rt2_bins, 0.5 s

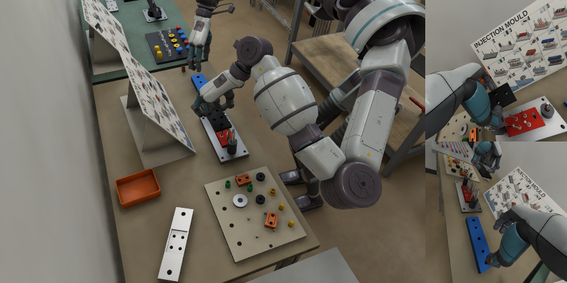R 612 -123 140, 1 -1 -100, 58 82 0, 71, tips 21 12 153, 34 103 155, 9 104 155. L 620 220 172, -1 -5 -100, -97 -24 2, 29, tips 24 -24 138, 25 -91 138, 9 -56 78. Base. Camera 756 941 885, -12 -64 -76, -98 18 0

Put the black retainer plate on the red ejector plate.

0 128 128 128 128 128 128 102 128 128 128 128 128 128 128 128 128 102 100 93 126 128 112 226 128 128 128 128 128 128 128 128 128 128 128 128
